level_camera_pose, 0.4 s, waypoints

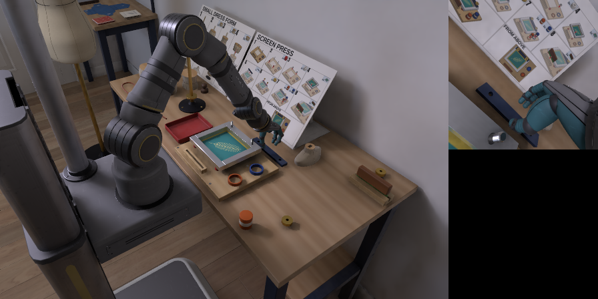R 152 721 894, 0 100 0, 84 0 54, 33, tips 13 17 104, 18 62 105, 3 63 106. Base. Camera 762, 0 64 77, 100 0 0
R538680474500600500584500554033t500500500i500500500m500500500 B500500500

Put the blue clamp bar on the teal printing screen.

R538686474500600500584500554028t500502500i500498500m500496500
